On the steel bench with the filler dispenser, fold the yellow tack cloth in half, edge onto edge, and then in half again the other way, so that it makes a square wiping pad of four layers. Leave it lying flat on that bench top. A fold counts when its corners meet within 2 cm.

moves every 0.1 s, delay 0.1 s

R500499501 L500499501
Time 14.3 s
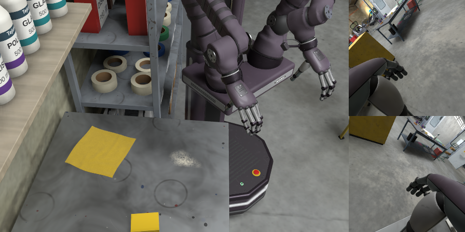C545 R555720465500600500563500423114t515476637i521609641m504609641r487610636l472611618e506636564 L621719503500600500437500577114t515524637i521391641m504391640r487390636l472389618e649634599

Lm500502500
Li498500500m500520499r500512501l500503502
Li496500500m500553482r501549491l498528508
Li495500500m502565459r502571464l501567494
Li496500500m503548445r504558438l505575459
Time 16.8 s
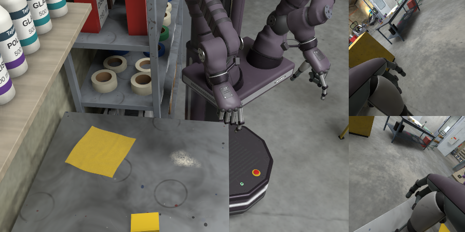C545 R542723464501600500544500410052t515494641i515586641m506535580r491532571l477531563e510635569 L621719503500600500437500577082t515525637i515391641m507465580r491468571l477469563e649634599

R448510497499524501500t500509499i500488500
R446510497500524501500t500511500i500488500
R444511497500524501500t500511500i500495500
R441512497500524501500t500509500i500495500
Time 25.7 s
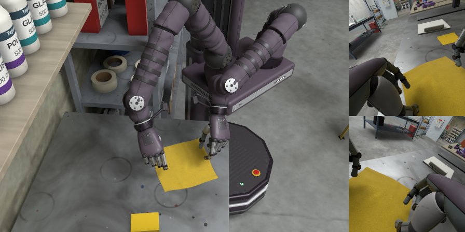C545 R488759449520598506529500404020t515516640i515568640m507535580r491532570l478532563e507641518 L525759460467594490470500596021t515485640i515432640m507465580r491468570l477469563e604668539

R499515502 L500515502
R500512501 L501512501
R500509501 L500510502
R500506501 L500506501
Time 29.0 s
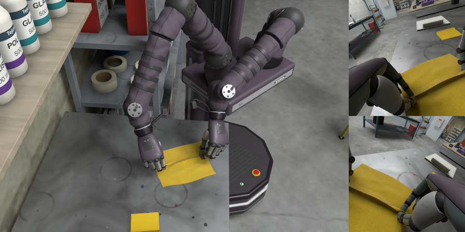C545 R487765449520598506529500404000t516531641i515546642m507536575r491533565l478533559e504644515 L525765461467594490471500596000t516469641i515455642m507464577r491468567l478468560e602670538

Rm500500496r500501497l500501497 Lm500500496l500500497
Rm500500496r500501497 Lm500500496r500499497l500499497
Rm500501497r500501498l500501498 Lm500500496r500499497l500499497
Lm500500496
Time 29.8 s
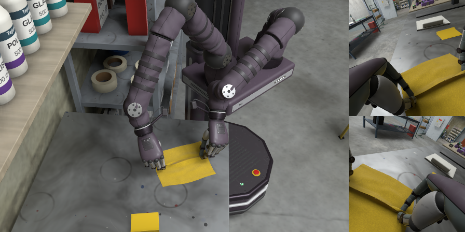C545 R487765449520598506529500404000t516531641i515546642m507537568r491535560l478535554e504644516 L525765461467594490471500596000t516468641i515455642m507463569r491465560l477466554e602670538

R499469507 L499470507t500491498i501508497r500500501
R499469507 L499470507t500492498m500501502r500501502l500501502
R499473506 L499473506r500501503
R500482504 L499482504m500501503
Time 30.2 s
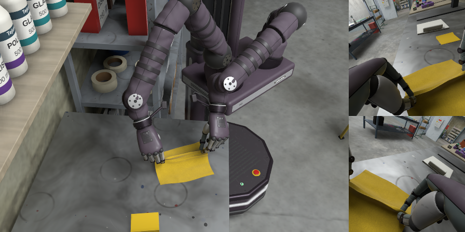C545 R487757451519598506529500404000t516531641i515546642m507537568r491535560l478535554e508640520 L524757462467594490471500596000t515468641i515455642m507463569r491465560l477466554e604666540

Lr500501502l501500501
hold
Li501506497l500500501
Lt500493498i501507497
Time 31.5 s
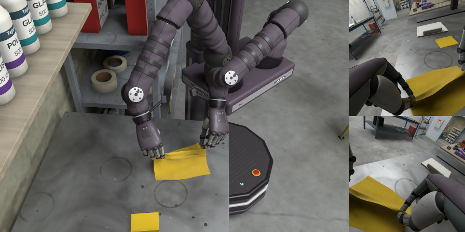C545 R487752452520598506529500404000t516531641i515546642m507537568r491535560l478535554e510638522 L524753463467594490471500596000t515467640i515452640m507465575r491467565l478468559e605665541

L499502500i500485500m500500503
L499502500t500505500i501494500m500500503
L499502500
L499502500
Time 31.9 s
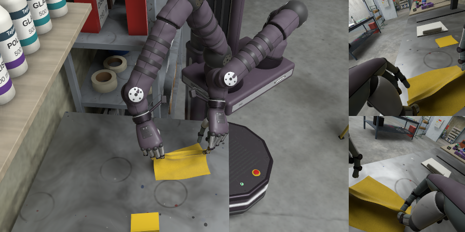C545 R487752452520598506529500404000t516531641i515546642m507537568r491535560l478535554e510638522 L524754463467594490471500596023t515486640i515430641m507465579r491468570l478469562e605665541

L499501500e494501501
L499501500e494501501
L499501500e495502500
L499502500
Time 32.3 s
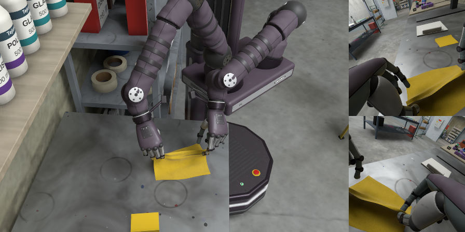C545 R487753452520598506529500404000t516531641i515546642m507537568r491535560l478535554e510638522 L523754462467594490471500596024t515486640i515430641m507465580r491468570l478469562e604666541

L499502500
hold
hold
hold
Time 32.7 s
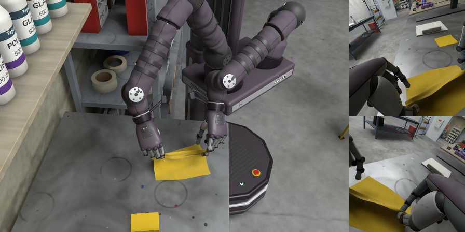C545 R487752452520598506529500404000t516531641i515546642m507537568r491535560l478535554e510638522 L523755462467594490471500596024t515486640i515430641m507465580r491468570l478469562e603666540

L501505500
L501510500
L501517499
L501519498
L501519498
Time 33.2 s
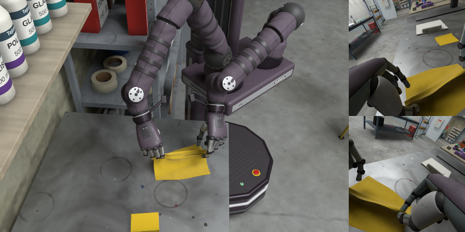C545 R487752452520598506529500404000t516531641i515546642m507537568r491535560l478535554e510638522 L523758461467594490471500596024t515486640i515430641m507465580r491468570l478469562e602667540

L502517498
L502513498
L501511499
L501506499
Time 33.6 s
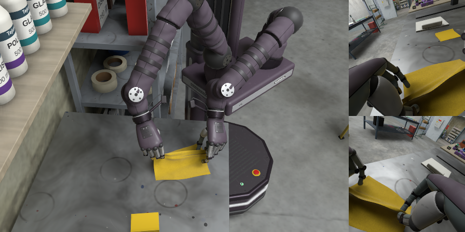C545 R487752452520598506529500404000t516531641i515546642m507537568r491535560l478535554e510638522 L523764460467594490471500596024t515486640i515430641m507465580r491468570l478469562e601670538

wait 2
L500501501
R500499501
hold
Lt500493500i500505500
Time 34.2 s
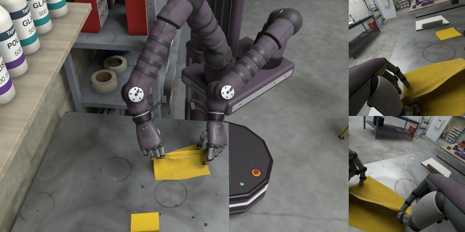C545 R487752452520598506529500404000t516531641i515546642m507537568r491535560l478535554e510638522 L523765460467594490471500596024t515487640i515430641m507465580r491468570l478469562e601671538

hold
Li500505500
L501501501t499495500i499505500
Li499505500
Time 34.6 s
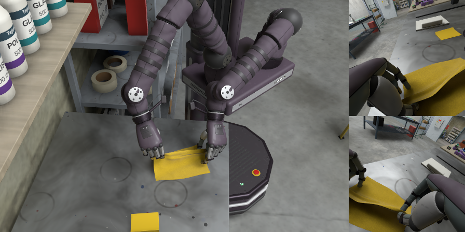C545 R487752452520598506529500404000t516531641i515546642m507537568r491535560l478535554e510638522 L523765460467594490471499596016t516481640i515436641m507465580r491468570l478469562e601671538

Lt499496500i500505500
Lt499495500i500505500
Lt499495500i500505500
Lt499494500i500505500
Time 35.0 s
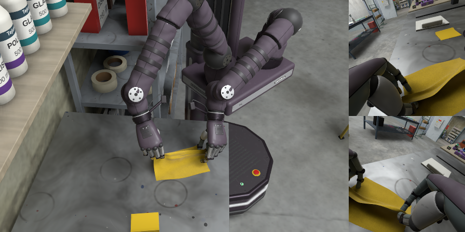C545 R487752452520598506529500404000t516531641i515546642m507537568r491535560l478535554e510638522 L523765460467594490471500596010t516478640i515442641m507465580r491468570l478469562e601671538

Lt499494500i500506500
Lt499494500i500506500
Lt499493499i500506499
Lt499493499i500506499
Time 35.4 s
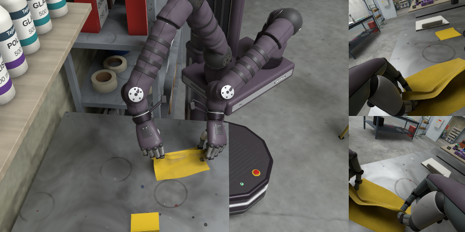C545 R487752452520598506529500404000t516531641i515546642m507537568r491535560l478535554e510638522 L523765460467594490471500596001t516473640i515449641m507465580r491468570l478469562e601671538

Lt498494499i500505500
Lt498495500i500504500
Li501505500
Lt499494500i501505500
Lt499497499i500502499
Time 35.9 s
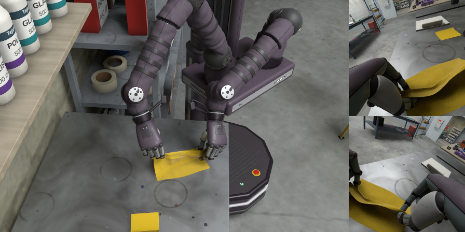C545 R487752452520598506529500404000t516531641i515546642m507537568r491535560l478535554e510638522 L523765460467594490471500596000t516468641i515454642m507465580r491468570l478469562e601671538

Lt499492498i501507497m500500499r500500499l500500499
Lt500488497i502510496m500500496r500500496l500499497
hold
Lm500500496r500500496l500499497
Lm500500496r500499496l500499497
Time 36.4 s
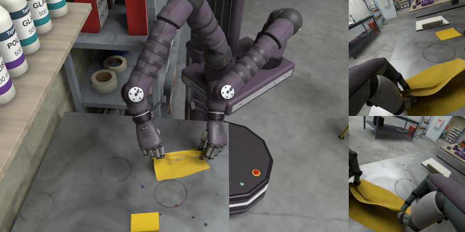C545 R487752452520598506529500404000t516531641i515546642m507537568r491535560l478535554e510638522 L523765460467594490471500596000t517468641i516454642m507464576r491468567l478468560e601671538

Lm500500496l500499497
Lm500500496r500499497l500499497
Lm500500496r500499497l500499497
hold
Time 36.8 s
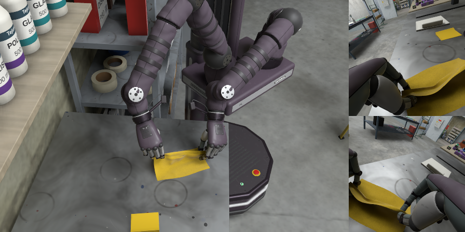C545 R487752452520598506529500404000t516531641i515546642m507537568r491535560l478535554e510638522 L523765460467594490471500596000t517468641i516454642m507464571r491467562l477466556e601671538

L501498503m500499497r500499498l500499498
L502495505r500498498
L503489507
L503485508t499490497i501509496r500499500
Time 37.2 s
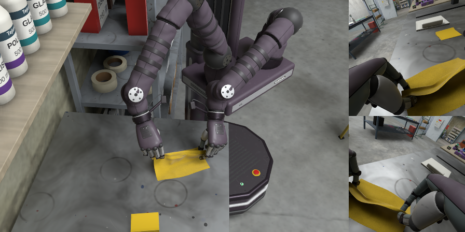C545 R487753452520598506529500404000t516531641i515546642m507537568r491535560l478535554e510638522 L524765461467594490471500596000t517468641i516454642m507463568r491465559l477465553e601671538

L503484508t499491498i501508497m500500502r500501502l500501501
L503486507m500501503r500501503l500501502
L502490505l500501503
Lt499491497m500501502r500501502
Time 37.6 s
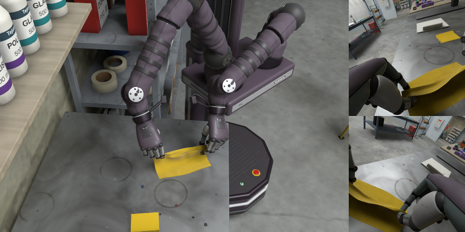C545 R487752452520598506529500404000t516531641i515546642m507537568r491535560l478535554e510638522 L525760463467594490471500596000t517468641i516454642m507464570r491465561l477466555e603667540

hold
Lm500500501
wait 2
R500493503501500500500 L500493503501500500500
R499486505502500501500 L500486505502500501500
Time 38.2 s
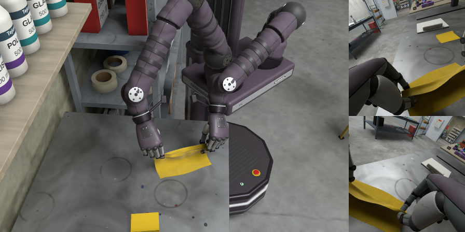C545 R487752452520598506529500404000t516531641i515546642m507537568r491535560l478535554e510638522 L525759463467594490471500596000t516468641i516454642m507464571r491466563l477466556e603667540

R498479507503500501500 L499478507503500501500
R498475508504500501500 L499474508504500502500
R498475508505500501500 L498474508504500501500
R498477507504500501500 L498477508504500501500
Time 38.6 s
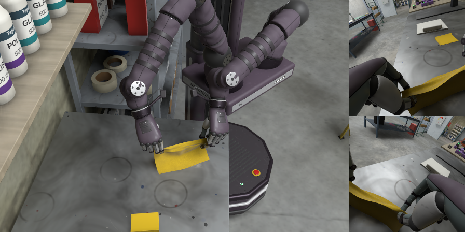C545 R486746454519598509529504404000t516531641i515546642m507537568r491535560l478535554e513636524 L524753465466594494471496596000t516468641i516454642m507464571r491466563l477466556e606665541

R499484505503500501500 L499484506
hold
hold
L500499501
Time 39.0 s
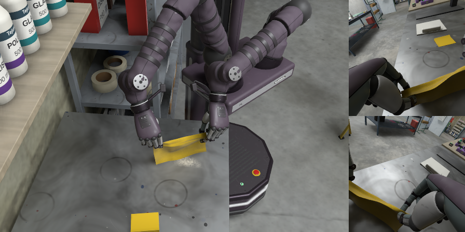C545 R485742455518598513529507404000t516531641i515546642m507537568r491535560l478535554e515635526 L524748467466594496471493595000t516468641i516454642m507464571r491466563l477466556e608663542

hold
hold
hold
hold
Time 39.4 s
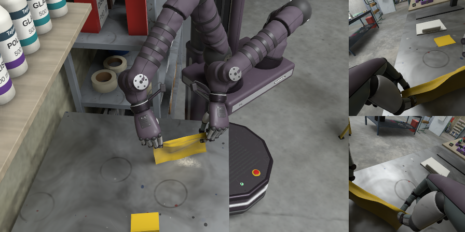C545 R485742455518598513529507404000t516531641i515546642m507537568r491535560l478535554e515635527 L524748467466594496471493595000t516468641i516454642m507464571r491466563l477466556e608663542

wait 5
R502503495503500501500 L503504495504500502500
R504508489506500502500 L505509489508500503500
R507515482509500503500 L507514481512500504500
R508519477510500504500 L507516478514500505500
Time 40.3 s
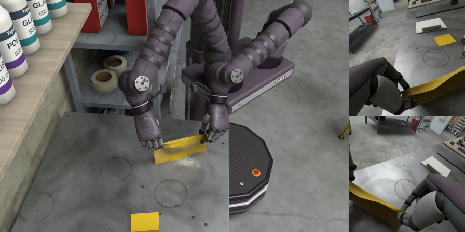C545 R486742454517597515529510405000t516531641i515546642m507537568r491535560l478535554e515635525 L524749465465594499471489595000t516468641i516454642m507464571r491466563l477466556e609666540

R509522474509500503500 L508517478514500505500
R509523473508500503500 L508516479513500505500
R509524473507500503500 L507515481512500504500t499490497i501509496
R510524474506500503500e485519475 L507515482511500504500t499491498
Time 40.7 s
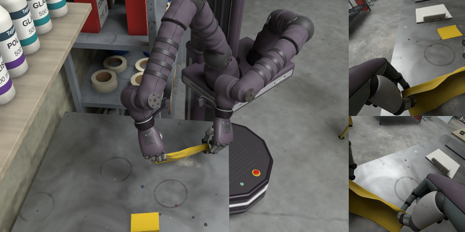C545 R488749446514595526528521406000t516531641i515546642m507537568r491535560l478535554e510640518 L526755459460591514472473592000t516468641i516454642m507464571r491466563l477466556e611678533

R509523476505500503500 L506514484510500504500
R507521479505500502500 L505513485508500503500i501508497
R507518481504500502500 L504511487507500503500
R507517482504500502500 L504510489507500502500
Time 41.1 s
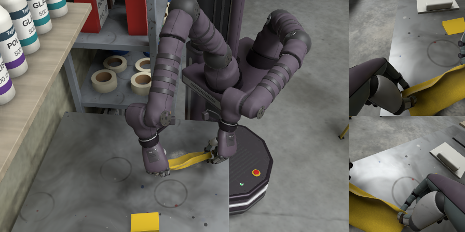C545 R491757438512594533528529408000t516531641i515546642m507537568r491535560l478535554e506645511 L528759453457587525473461588000t516468641i515454642m507464571r491466563l477466556e610689528

R506515484503500502500 L504509491506500502500
R505513487503500501500 L504508493505500502500
R503508492502500501500 L502505496
hold
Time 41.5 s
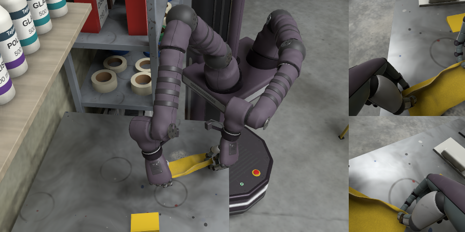C545 R492763433510592537527533410000t516531641i515546642m507537568r491535560l478535554e505650504 L529763450455584531474454585000t516468641i515453642m507464571r491466563l477466556e607697527

hold
hold
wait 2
R500498500t500510497i501492496 L501499500t500493498i501507497m499500501r500500501l500501501
R501498499t500502498i500501498m500500502r500499503l500499503 L501498499t499500498i500499498m499500503r500501503l500501503
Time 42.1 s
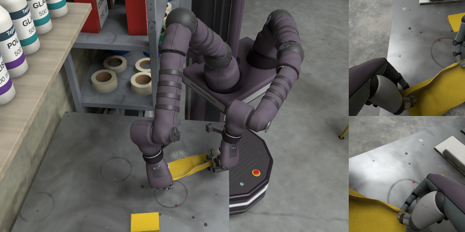C545 R493764431510592538527534410000t515531641i515546642m507537568r491535560l478535554e505651503 L529763449454583532474453585000t516468641i515453642m507464571r491466563l477466556e606699526

R501497498t500491499i500516500m500498508r500497508l500498506 L502497498t499509499i499487499m500502505r500501506l500501505
R502496497t500485499i500518499m500499506r500497509 L502497497t499514499i500482498m500502505r500501506l500501505
R502495495t500485500i500518500r500499507l500499505 L503496495i500483500m500501504
R503494494499500499500m499500505r500500503l500499504 L505496491498500499500i500492500
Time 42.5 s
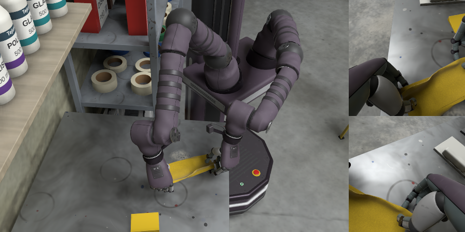C545 R493763430510592538527534410008t515524640i515559641m507535575r491532567l478533559e505652503 L529763448454583532474453585006t515475640i515442641m507466577r491467569l478468561e605700526

R503493493498500499500t500498500i500503500 L507495488495500498500m500499502
R503492492497500499500 L507495487493500497500
R502491493495500499500m500500501 L508495488490500497500
R502489495494500498500 L509493489487500496500
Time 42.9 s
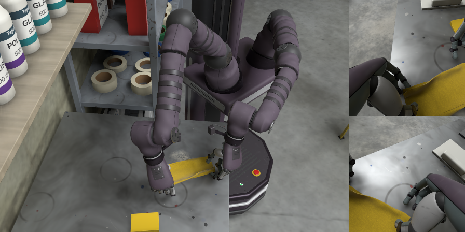C545 R494762428511592537527533410020t515516639i515568641m506535579r491532570l478532563e505652502 L531762444456585529474457586017t515482639i515434641m507465579r491468570l478468562e604701526

R501485498492500498500 L512487491484500495500
R501480499491500497500 L514480495482500494500
R500479501491500497500 L514476500483500495500
R500481501492500497500 L513476504486500496500
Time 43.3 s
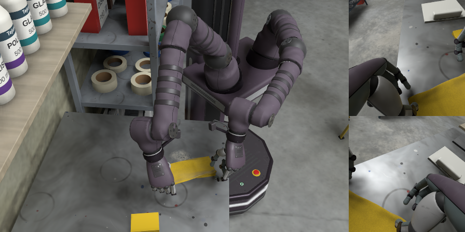C545 R495758426512595529528525407020t515517639i515567641m506535580r491532570l478532563e505650505 L535759439460590515472472592017t515482639i515434641m507465580r491468570l478468563e608693527

R500487502 L508483505491500497500e508473509
R501493501497500499500
L501496502498500499500
hold
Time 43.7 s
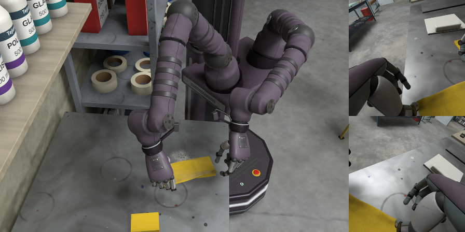C545 R495753425515596523529518406020t515517639i515567641m506535580r491532570l478532563e505647508 L538753440463593503471485595017t515482639i515434641m507465580r491468570l478468563e613683530

R500498502
hold
hold
hold
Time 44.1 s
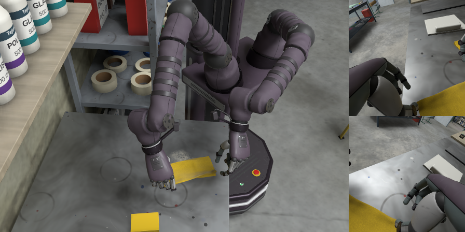C545 R495753425515596522529517406020t515517639i515567641m506535580r491532570l478532563e505647508 L538753439464593503471486595017t515482639i515434641m507465580r491468570l478468563e613682530

R500499502 L500499502
hold
L500498502
hold
R500499502
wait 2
R502498504499495500500 L504496505499501501500
R504498506498489500500 L508492508
R506498508497483499500 L514488512498502502500
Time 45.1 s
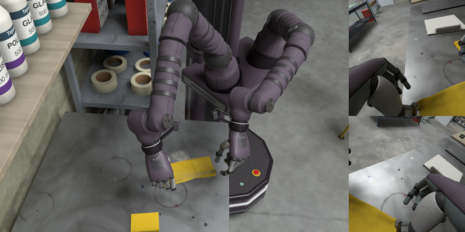C545 R495753426514596522530517406020t515517639i515567641m506535580r491532570l478532563e505647508 L538753440464593503471486595017t515482639i515434641m507465580r491468570l478468563e613682531

R507499509496480499500 L516485514497502502500
R508500510495478499500 L519484516497502502500
R508499510495477499500 L519484516497502502500
R508499511495476499500 L520484516498503502500
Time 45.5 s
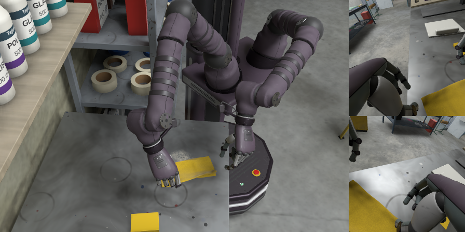C545 R497753428511597521548514413020t515517639i515567641m506535580r491532570l478532563e504647509 L543749443462592501473488596017t515482639i515434641m507465580r491468570l478468563e620676533

R508499511495476499500 L519484516498503502500
R508500511496476499500 L519483516498503502500
R509499511496476499500 L519483517497503502500
R509499511496476498500 L519483516497503502500
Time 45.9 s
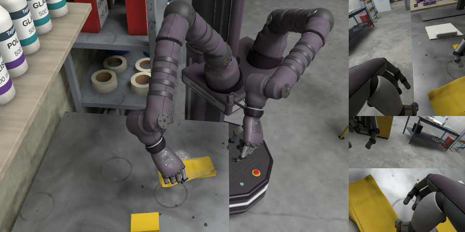C545 R499753431506598518570509429020t515517639i515567641m506535580r491532570l478532563e503648509 L549744448460591499476490597017t515482639i515434641m507465580r491468570l478468563e629670537

R509499511495476498500 L519484516497503502500
R508500511495477499500 L519484516498502503500
R508500511495477499500 L519484517498502503500
R508499511496476499500 L519483517498503503500
